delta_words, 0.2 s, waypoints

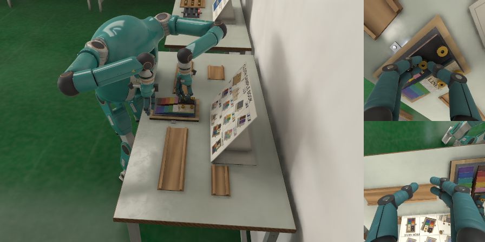R -135 815 1059, 1 100 0, 11 0 99, 23, tips 0 -21 145, 12 19 146, -12 20 147. L 20 902 1278, 0 100 0, 70 0 -72, 9, tips 0 13 145, 12 -13 146, -12 -12 146. Base. Camera 1813, 1 64 77, 100 -1 0

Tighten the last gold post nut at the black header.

R right 0 open 1t500500500i500501500m500500500 L left 1 cw 25 close 9t500492497i500505498m500507497 B500500500
